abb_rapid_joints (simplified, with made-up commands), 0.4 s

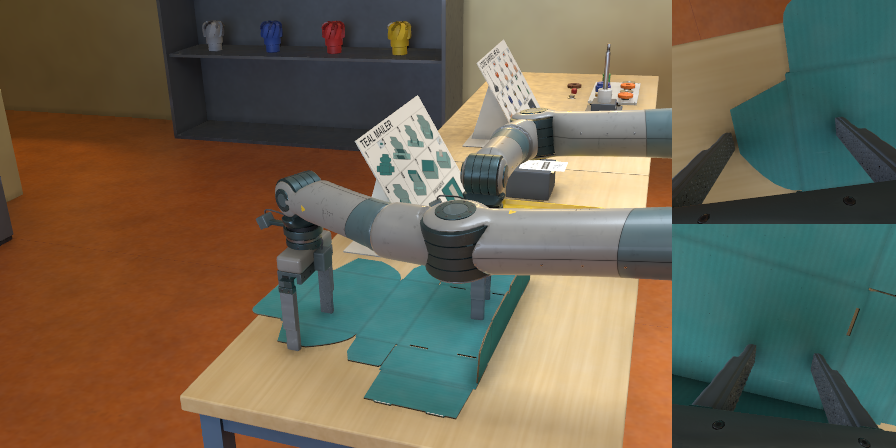R joints 82 23 -86 111 -97 94 -95, 523 -39 795, 0 0 -100, 5 -100 0, 70. L joints 85 8 -83 39 83 -89 26, 806 122 794, 0 -2 -100, -7 -100 2, 127. Torso joints 579. Base. Camera 282 1271 1511, 35 -86 -38, -93 -35 -5
T_ROB_R: MoveAbsJ [81.6,22.5,-85.6,110.9,-97.3,93.8,-95.1], v10, fine, tool0;
T_ROB_R: g_MoveTo 70.1;
T_ROB_L: MoveAbsJ [84.9,8.4,-83.4,39.0,83.3,-89.1,26.5], v10, fine, tool0;
T_ROB_L: g_MoveTo 127.5;
Set_torso [578.7];
Set_base [0.0,0.0,0.0];

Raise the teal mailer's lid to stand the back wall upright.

T_ROB_R: MoveAbsJ [80.7,22.6,-86.2,110.6,-98.0,93.1,-95.7], v20, fine, tool0;
T_ROB_R: g_MoveTo 70.0;
T_ROB_L: MoveAbsJ [84.9,7.4,-83.1,38.4,83.3,-89.2,26.8], v20, fine, tool0;
T_ROB_L: g_MoveTo 127.7;
Set_torso [577.6];
